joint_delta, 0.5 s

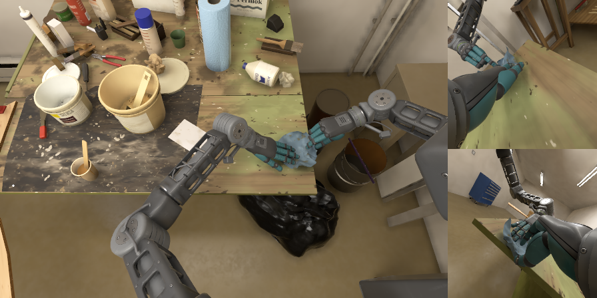R joints 60 45 -78 81 142 -61 -94, 505 -97 824, -8 50 -86, -16 85 51, 18, tips 15 24 125, 15 69 125, 6 44 74, -10 40 66. L joints 47 34 -59 92 84 -70 -63, 502 72 781, 12 -1 -99, 24 97 2, 35, tips 56 -104 74, 27 -148 91, 5 -160 92, -18 -147 95. Torso joints 358. Base. Camera 145 215 1587, 46 -3 -89, -13 -99 -4

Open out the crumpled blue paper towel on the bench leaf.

R499501500505500503501485t500511499i500491500m500500499r500500500 L512493472498456482531484t500500500i501511512m500526526r501506507 T499 B500500500
